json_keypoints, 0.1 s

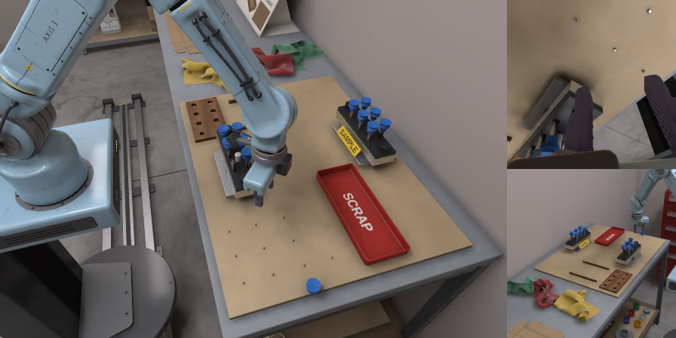R 519 -169 132, 0 0 -100, -65 -76 0, 44. Base. Camera 368 -617 683, 18 66 -73, 96 -27 -2
{"arm": {"points": [519.3, -169.2, 252.4, 539.8, -145.3, 132.3, 498.1, -193.6, 132.5]}, "base": [0.0, 0.0, 0.000]}

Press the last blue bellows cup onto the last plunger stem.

{"arm": {"points": [531.7, -211.3, 238.8, 555.8, -191.0, 118.7, 506.8, -231.8, 118.9]}, "base": [0.0, -0.1, 0.000]}
